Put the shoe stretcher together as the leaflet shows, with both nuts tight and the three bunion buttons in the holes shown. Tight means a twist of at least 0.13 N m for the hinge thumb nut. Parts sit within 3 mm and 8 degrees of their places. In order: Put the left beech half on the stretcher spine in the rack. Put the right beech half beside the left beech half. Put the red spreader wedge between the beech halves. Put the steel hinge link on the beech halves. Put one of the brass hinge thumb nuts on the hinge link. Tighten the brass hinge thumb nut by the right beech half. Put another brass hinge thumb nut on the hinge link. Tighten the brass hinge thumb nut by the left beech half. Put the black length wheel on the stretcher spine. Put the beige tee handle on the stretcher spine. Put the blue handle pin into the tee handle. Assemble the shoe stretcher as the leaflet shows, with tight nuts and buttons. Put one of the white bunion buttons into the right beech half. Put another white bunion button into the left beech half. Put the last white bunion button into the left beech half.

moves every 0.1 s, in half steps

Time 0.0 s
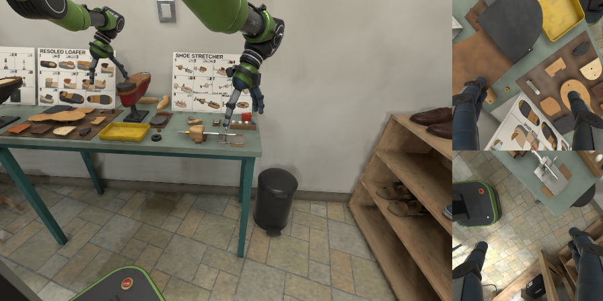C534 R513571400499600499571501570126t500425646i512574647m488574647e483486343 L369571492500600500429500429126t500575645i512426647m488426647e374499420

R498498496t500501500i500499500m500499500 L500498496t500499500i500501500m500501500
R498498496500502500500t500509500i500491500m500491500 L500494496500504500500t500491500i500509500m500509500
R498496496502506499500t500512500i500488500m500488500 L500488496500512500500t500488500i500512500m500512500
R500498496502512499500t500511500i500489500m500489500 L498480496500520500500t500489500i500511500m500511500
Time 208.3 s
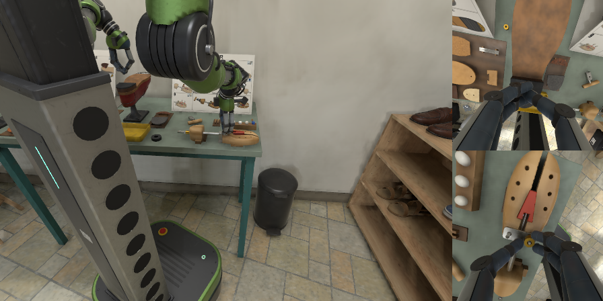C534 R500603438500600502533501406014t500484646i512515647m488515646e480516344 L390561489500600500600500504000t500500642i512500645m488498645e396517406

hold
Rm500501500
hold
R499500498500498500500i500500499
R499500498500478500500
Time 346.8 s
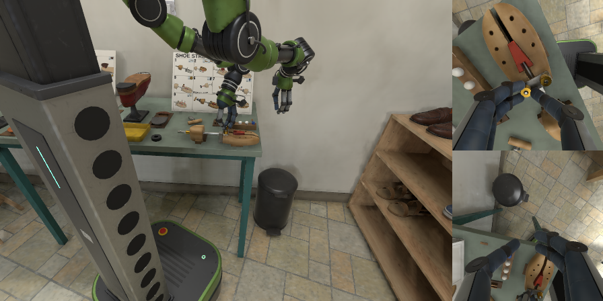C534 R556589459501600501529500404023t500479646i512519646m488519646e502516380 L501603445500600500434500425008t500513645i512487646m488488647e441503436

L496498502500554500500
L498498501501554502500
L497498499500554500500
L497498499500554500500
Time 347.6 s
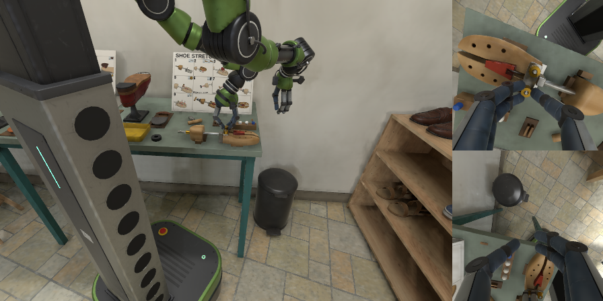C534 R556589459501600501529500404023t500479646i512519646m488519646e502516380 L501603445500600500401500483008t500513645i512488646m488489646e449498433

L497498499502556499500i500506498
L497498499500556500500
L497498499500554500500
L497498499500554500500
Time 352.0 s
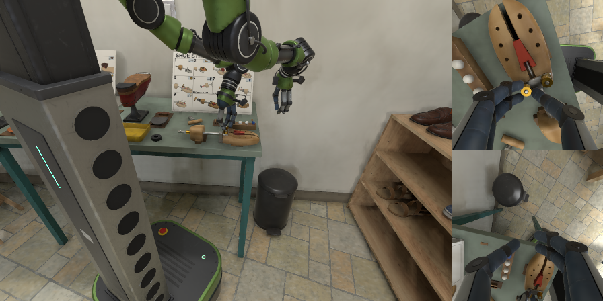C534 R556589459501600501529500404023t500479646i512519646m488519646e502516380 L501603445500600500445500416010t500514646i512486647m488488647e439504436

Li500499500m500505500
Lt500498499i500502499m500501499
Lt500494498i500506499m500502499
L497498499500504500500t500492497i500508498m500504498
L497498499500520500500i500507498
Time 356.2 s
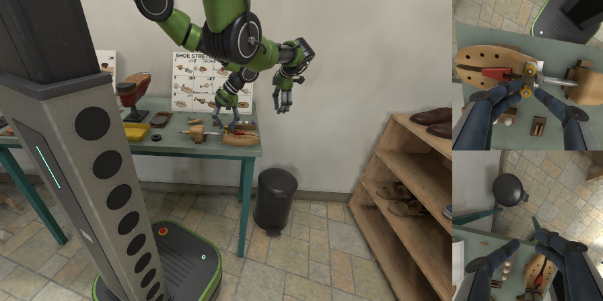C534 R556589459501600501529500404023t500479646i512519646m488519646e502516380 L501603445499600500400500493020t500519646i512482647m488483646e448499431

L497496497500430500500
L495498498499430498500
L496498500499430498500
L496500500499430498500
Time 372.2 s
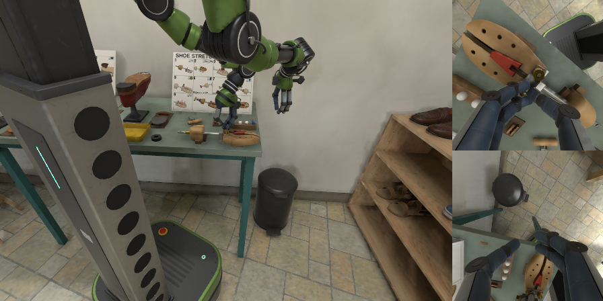C534 R556589459501600501529500404023t500479646i512519646m488519646e502516380 L500603445499600500410499456000t500507644i512495646m488503643e448499435

L498500501502554499500
L498500501499554498500
L501500502499554498500t500494498
L501498502500556500500i500502499
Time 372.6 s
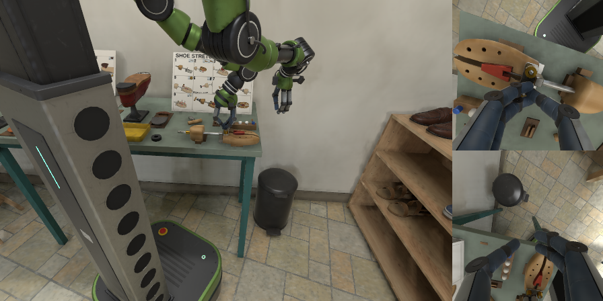C534 R556589459501600501529500404023t500479646i512519646m488519646e502516380 L500603445500600500401500488000t500506644i512501645m488505643e448499433

L503498501500556500500
L503498501502556499500
L503498501501556497500
L504498500501556497500
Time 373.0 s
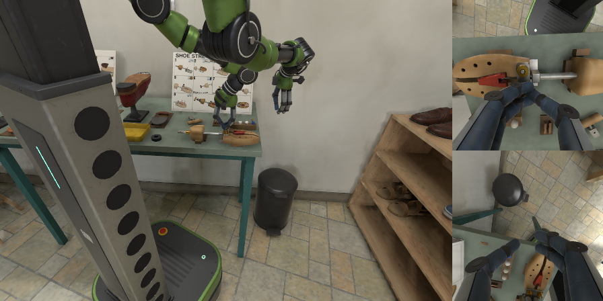C534 R556589459501600501529500404023t500479646i512519646m488519646e502516380 L500603446499600500402499522000t500506644i512501644m488505643e446501430

L504498498500556500500
L504498498500550500500
L503498497500534500500
hold
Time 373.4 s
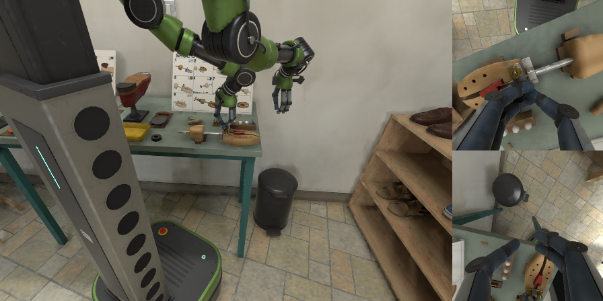C534 R556589459501600501529500404023t500479646i512519646m488519646e502516380 L500603446499600500413499550000t500506644i512502644m488505643e442503427

L503498497
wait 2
L499498498500500500500
hold
Lt500494498
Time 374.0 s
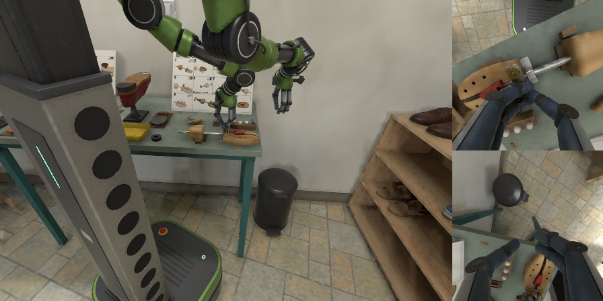C534 R556589459501600501529500404023t500479646i512519646m488519646e502516380 L500603446498600500414499551000t500506644i512502644m488505643e442504427

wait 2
Lt500498499i500496501m500494502
Lt500507500i500488502m500485503
Lt500513501i500483502m500483503
Lt500514502i500481503m500481504
Lt500509501i500479504m500475505
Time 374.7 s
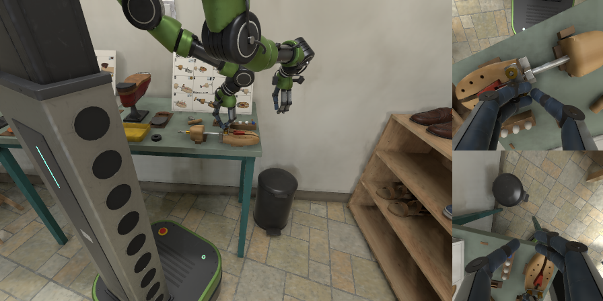C534 R556589459501600501529500404023t500479646i512519646m488519646e502516380 L499603446498600500414498551000t500516645i512496642m488500641e441504427

L506498495i500478505m500473506
L508498494i500477505m500470506
L512498492499498498500i500476506m500469507
L515498491500480496500i500475506m500467507
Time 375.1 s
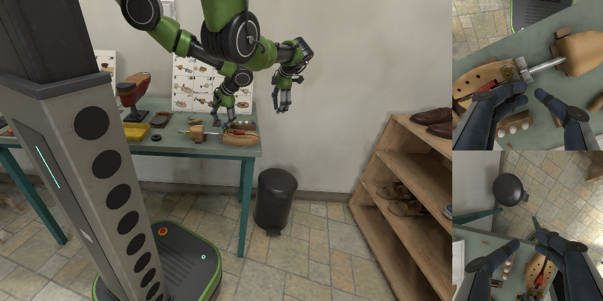C534 R555588459501600501529500404023t500479646i512519646m488519646e502516380 L498603447498600500414498551010t500519645i512490642m488494641e441504427

L521498488500456496500i500474506m500466507
L523498487500438496500i500473507m500464507
L524498489500430496500i500471507m500461507
L524498491500430496500i500469507m500459507
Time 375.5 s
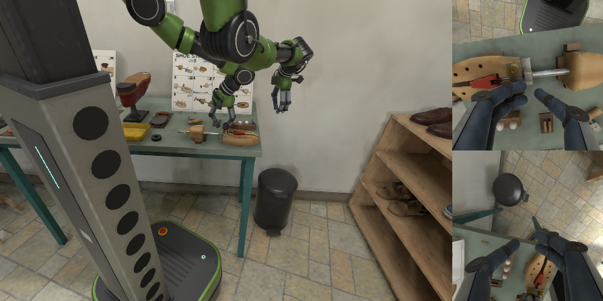C534 R555588459501600501529500404023t500479646i512519646m488519646e502516380 L497603446498600500402498521011t500519645i512490642m488493641e445501430

L526498494500428496500i500468507m500456507
L527498496500428496500i500466508m500454507
L527498501503428497500i500464508m500452507
L528498503503428497500i500463508m500449507
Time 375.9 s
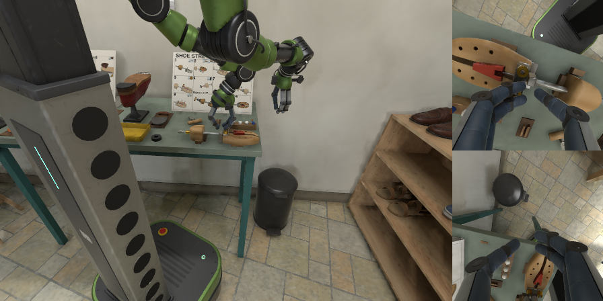C534 R555588458501600501529500404023t500479646i512519646m488519646e502516380 L497603444498600500402498478012t500519645i512489643m488492642e447500433

L527500505500428496500i500462507m500448505
L528500509502428495500i500461506m500447504
L528502513502428495500i500461506m500447504
L527504512503428497500
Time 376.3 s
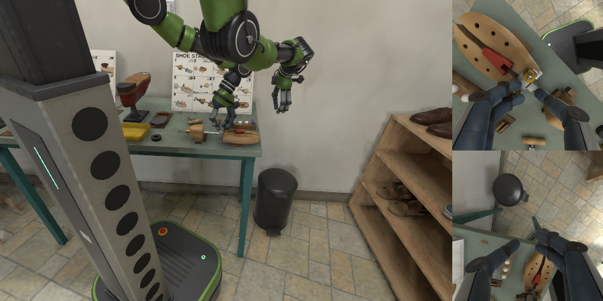C534 R555588458501600501529501404023t500479646i512519646m488519646e502516380 L498603444499600500421499439024t500519645i512470650m488488645e443502435

L521504508499430498500i500489501m500455504
L502500499498450501500i500521497m500516499
Li500528496m500535498
Li500523496m500535497
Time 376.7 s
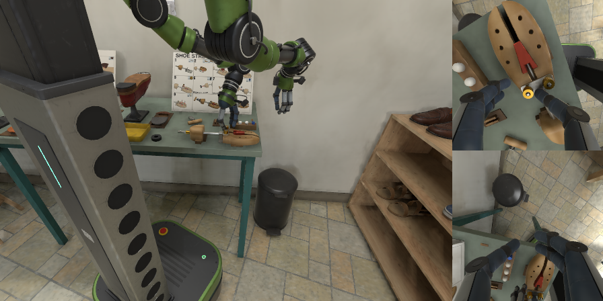C534 R557589459501600501529500404023t500479646i512519646m488519646e502516380 L502603445499600500445499417037t500520645i512470649m488462650e441503436

Lm500520497
Li500506499
hold
Lm500502500
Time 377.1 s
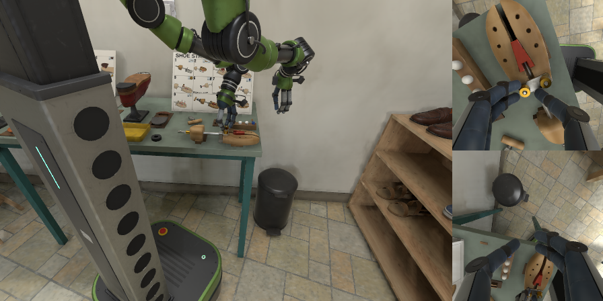C534 R556589458501600501529500404023t500479646i512519646m488519646e502516380 L501603445500600500445500416021t500520645i512482647m488481647e440504436

L499500503
hold
hold
hold
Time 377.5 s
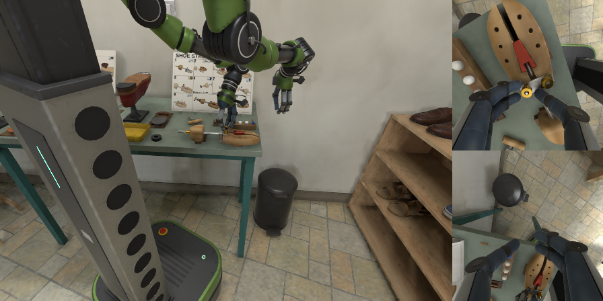C534 R556589459501600501529500404023t500479646i512519646m488519646e502516380 L501603445500600500445500417020t500520645i512482647m488482647e440503437

hold
hold
Lt500497500i500503500m500504500
Lt500496500i500505500m500505500
Li500505500m500505500
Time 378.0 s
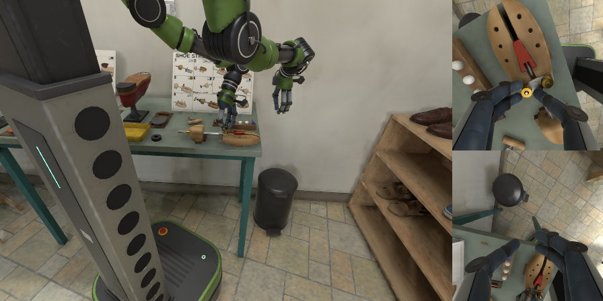C534 R556589459501600501529500404023t500479646i512519646m488519646e502516380 L501603445500600500445500417015t500517645i512485647m488485647e440503437

Lt500496500i500505500m500505500
Lt500496500i500505500m500505500
Lt500496500i500505500m500505500
Lt500495500i500505500m500506500
